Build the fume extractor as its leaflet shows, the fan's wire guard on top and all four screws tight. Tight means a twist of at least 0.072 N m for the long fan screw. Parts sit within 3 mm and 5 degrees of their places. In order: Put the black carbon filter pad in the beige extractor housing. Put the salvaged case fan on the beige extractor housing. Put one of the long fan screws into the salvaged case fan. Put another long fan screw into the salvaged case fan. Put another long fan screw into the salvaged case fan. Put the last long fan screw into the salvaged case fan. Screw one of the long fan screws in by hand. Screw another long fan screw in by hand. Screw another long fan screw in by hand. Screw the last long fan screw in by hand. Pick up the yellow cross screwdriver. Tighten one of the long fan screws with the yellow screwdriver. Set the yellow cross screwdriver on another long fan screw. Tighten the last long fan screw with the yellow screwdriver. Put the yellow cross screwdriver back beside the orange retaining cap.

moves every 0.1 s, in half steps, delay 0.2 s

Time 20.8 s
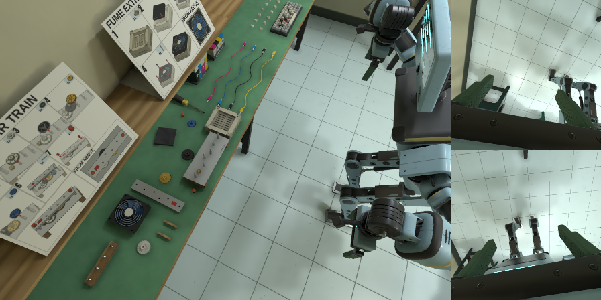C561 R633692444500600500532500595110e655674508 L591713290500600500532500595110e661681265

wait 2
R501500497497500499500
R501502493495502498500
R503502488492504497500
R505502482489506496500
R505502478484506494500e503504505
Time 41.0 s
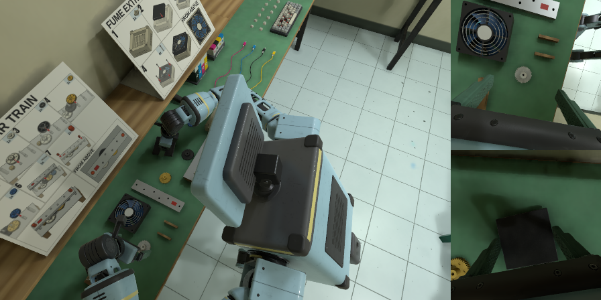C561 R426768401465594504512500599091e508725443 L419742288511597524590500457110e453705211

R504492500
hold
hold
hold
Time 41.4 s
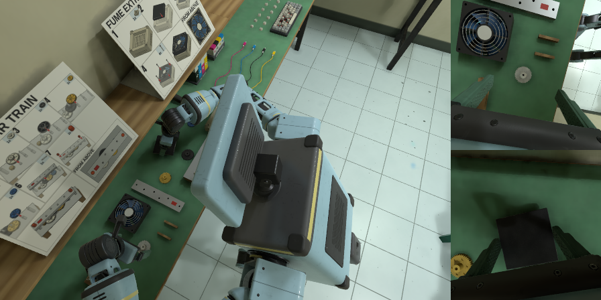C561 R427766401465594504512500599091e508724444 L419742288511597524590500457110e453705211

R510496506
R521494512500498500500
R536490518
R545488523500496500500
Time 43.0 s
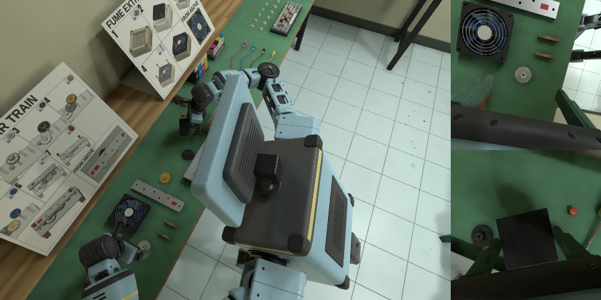C561 R456756421465594495487500599091e541719459 L419742288511597524590500457110e453705211

R539492530500476500500
R540494523500474500500
R540496514499470498500
R540498505499468498500
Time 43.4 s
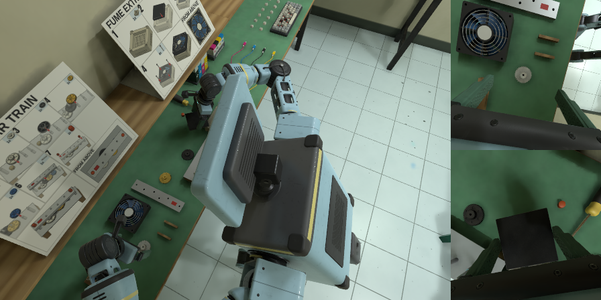C561 R463754427466594491472500596091e553717460 L419742288511597524590500457110e453705211

R541502502500468500500
R542502504500468500500
R542502504500466500500
R541500502500466500500
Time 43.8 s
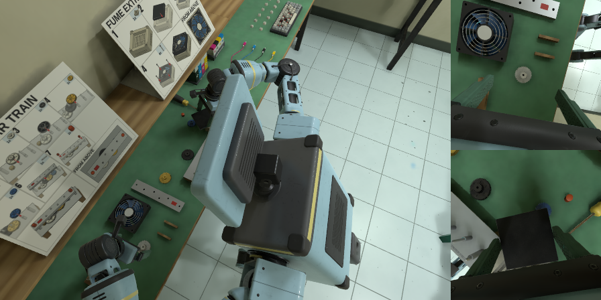C561 R473754429470594482448500586091e562715460 L419742288511597524590500457110e453705211

R541500502500466500500
R541502502502466499500
R539502503502466499500
R539502503500468500500
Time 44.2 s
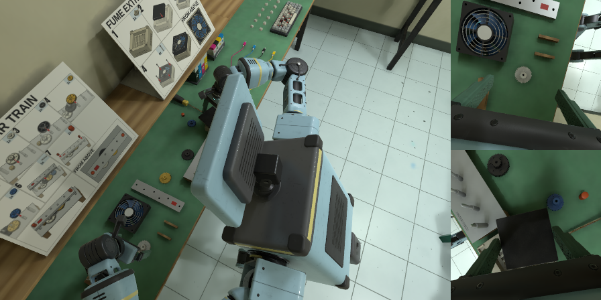C561 R482754430475594475428499570091e570713459 L419742288511597524590500457110e453705211

R538502504499470498500
R535504503499472498500
R526506503500478500500
R519510502500486500500
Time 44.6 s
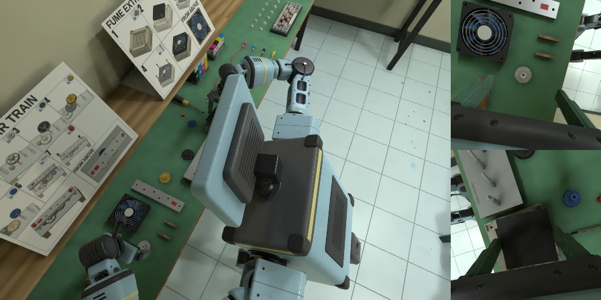C561 R490754430482594470414500551091e576712458 L419742288511597524590500457110e453705211

R509510500500492500500
R502510499
hold
R500502500
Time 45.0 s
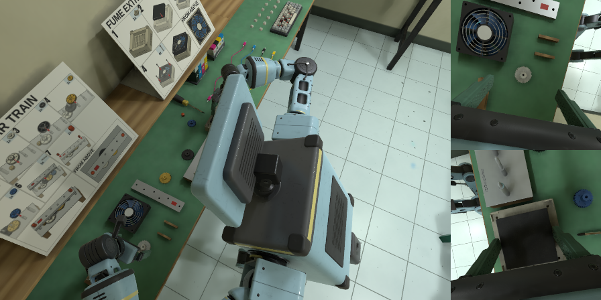C561 R494756431485594469409499542091e578711458 L419742288511597524590500457110e453705211

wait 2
R500502500
R500504500
R500508500500502500500
R501510502
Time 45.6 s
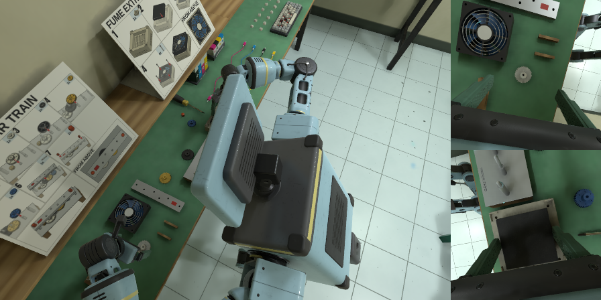C561 R494757431485594469409499542091e578711458 L419742288511597524590500457110e453705211

R501510502
R500510500
R500510500
R500510500
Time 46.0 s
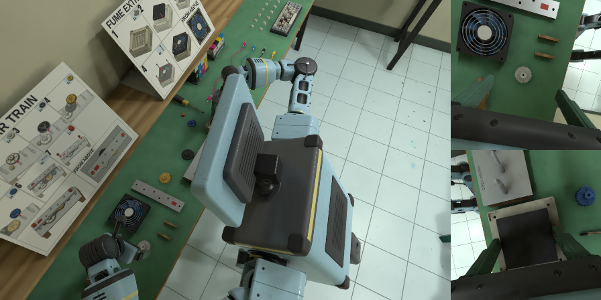C561 R494759431484594469410499543091e579711457 L419742288511597524590500456110e453705211

R500508500
R500506500
hold
hold
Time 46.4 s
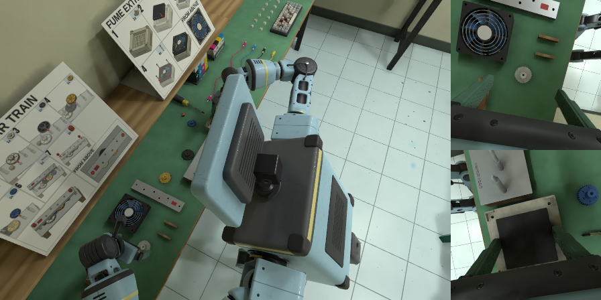C561 R494761431484594469410499543091e579711457 L419742288511597524590500457110e453705211

R500500500500500500514
R500500500500500500511
hold
hold
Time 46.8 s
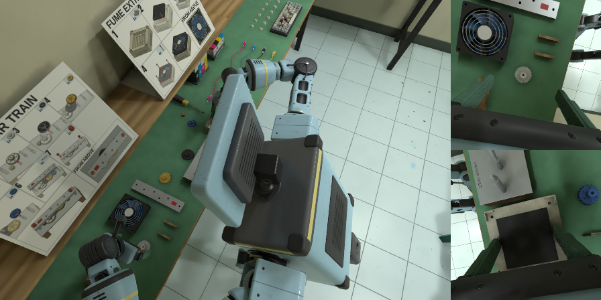C561 R494761431485594469410499543101e579711457 L419742288511597524590500457110e453705211

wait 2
R498488501500500500468 L500500500500500500460
R498476501
R498462501
R496452500
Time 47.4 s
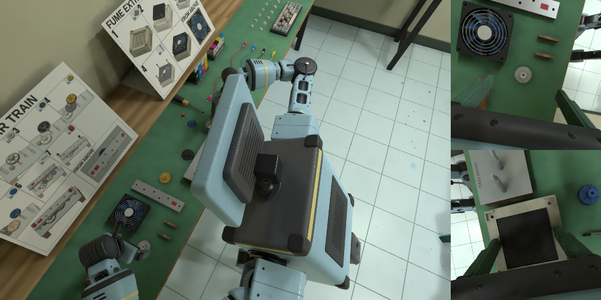C561 R494761431485594469410500543095e579711457 L419742288511597524590500457110e453705211

R487452491498500501500
R476458478496500502500
R462468463495500503500
R449476451493500504500
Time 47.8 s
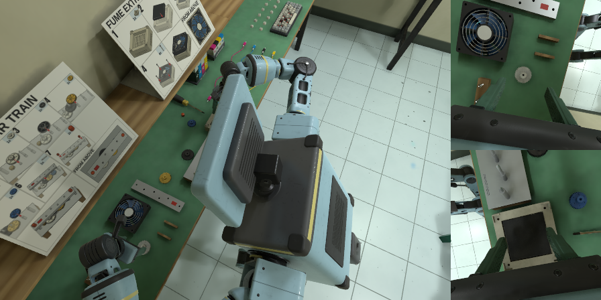C561 R493752431484594469410499543070e576711458 L419742288511597524590500457070e453705211

R444482440491500504500e434510510
R443486434491500504500e434508506 L498502501
R447490428491500504500e435506503 L498504501
R452496424491500504500 L498506501502500499500
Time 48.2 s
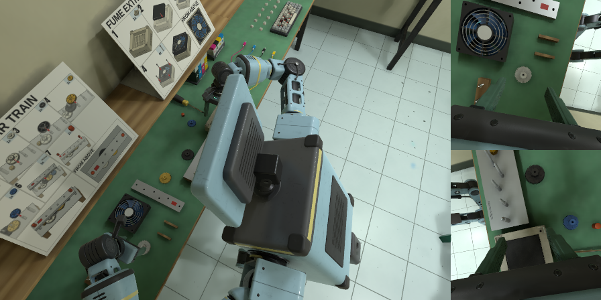C561 R484746422482592465410499543070e565714460 L419742288511597524590500457070e453704211

R455498422493500504500 L498506501
R458502418493500504500 L498506501
R458500418493500504500 L497506504
R456500419493500504500 L497506504502500499500
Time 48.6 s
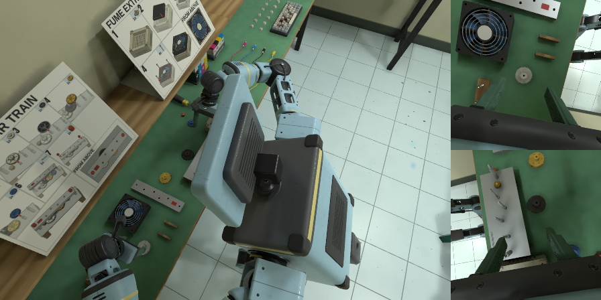C561 R473744407480589459410499543070e550715460 L418743289511596524590500457070e453705211

R456500419491500504500e429504481 L497506504
R456500419491500504500 L496506502502500499500
R457500421494500505500 L496506502
R458500418493500504500 L496508502
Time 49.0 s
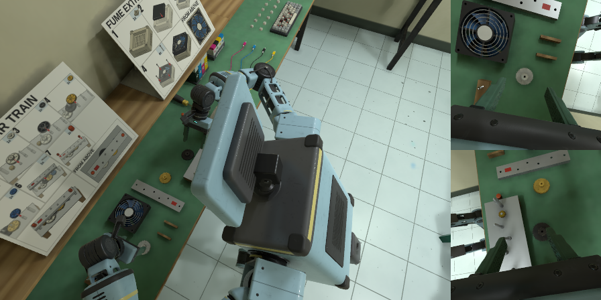C561 R464744389478586455410500543070e534718457 L418744289512596525590500457070e452706212

R457500416493500504500 L497508504502500499500
R456500419493500504500e431504463 L499508503
R458502423493500504500e437502462 L497508504502500499500
R458508427493500504500 L495512504
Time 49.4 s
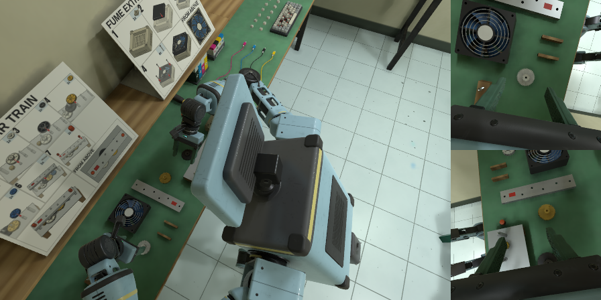C561 R453744369476583450410500543070e518720450 L417746290512596526590500456070e452707212

R460518433 L492518506502500499500
R460528437 L491524509504500498500
R463532442499502503500 L489528510
R463536447 L487532511504500498500
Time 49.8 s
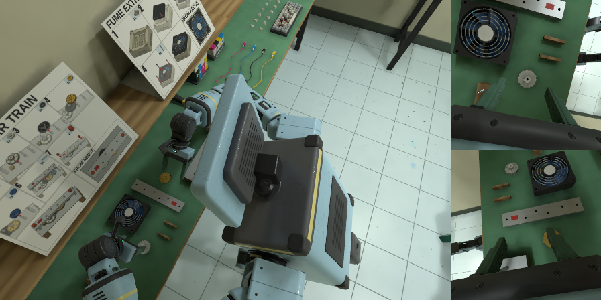C561 R444746353474580446410500543070e505721441 L416749291513595527590500456070e452708213

R463540447 L488532512504500500500
R463540447e462512454 L488532512504500500500
R470532457 L489524510504500498500
R479520470 L492518506
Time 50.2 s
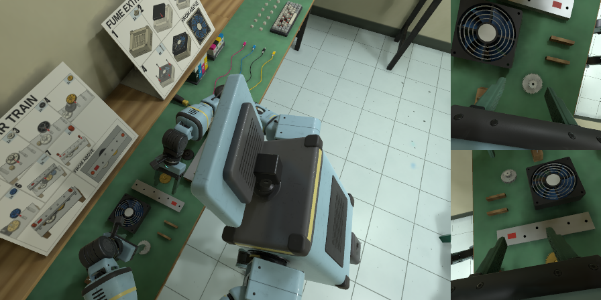C561 R437753343473580446410499544070e496726432 L414754293514595529590500456070e450711214

R489510486 L497508504
hold
R500500500
hold
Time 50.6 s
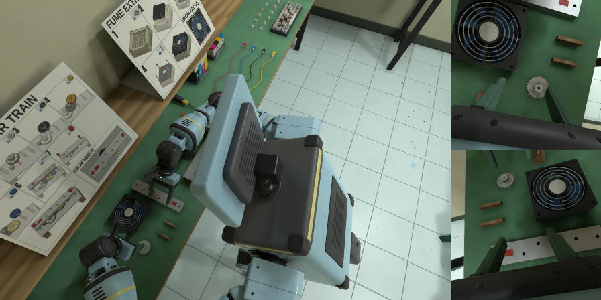C561 R431759334473580446410499544070e491727425 L412759295515594531590500456070e450713216

R500502500 L498502501
R489506501 L491504504
R479512502 L483510511
R466520503 L471516519e485500529
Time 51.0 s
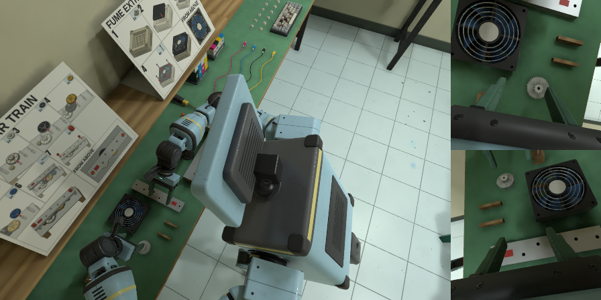C561 R431759334473580446410499544070e491727425 L412760295515594531590500456070e450713216

R458524505 L464520522e484502535
R454520507 L463516525e482504540
R458516509 L466516521e484504537
R461508512 L467510518
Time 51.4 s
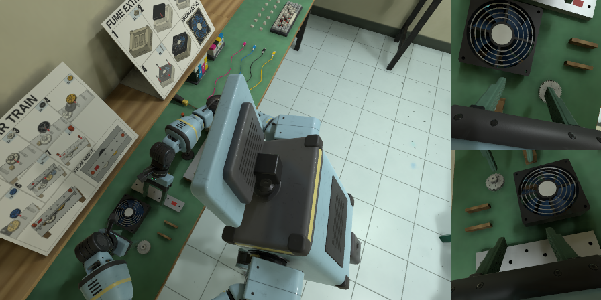C561 R424763335473580446410499544070e489729422 L406762298515594531590500456070e447714221

R466506512500500500500 L468508516
R467502514 L469504518
R469502513 L470504517
R476502510 L476504514
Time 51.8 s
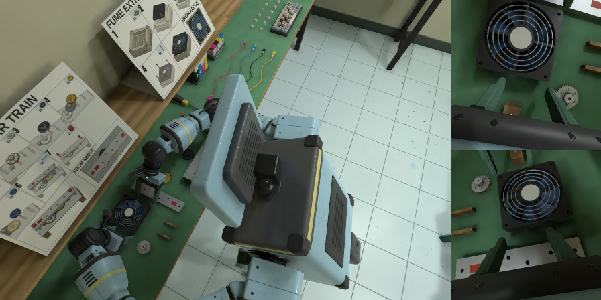C561 R415765338473580446410499543070e487730419 L398765303515594531590500456070e444715229

R482502509 L482504509
hold
hold
hold
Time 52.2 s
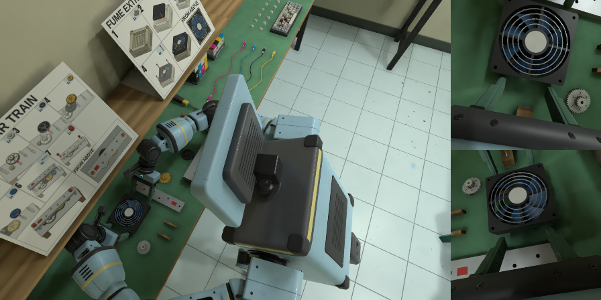C561 R410766340473580446410499543070e486730416 L394766305515594531590500456070e442716236

R499500498 L501500502
R496502497
R497502495 L500500504
R496502493 L503500505
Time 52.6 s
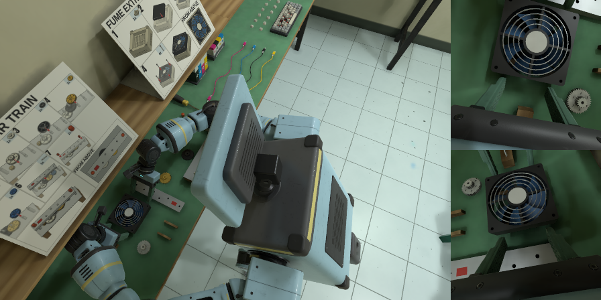C561 R410766340473580446410499544070e486730416 L394766305515594531590500456070e442716236

R496502493 L503500505
R497502495 L502500504
R497502495 L502500504
R497502495 L503500505
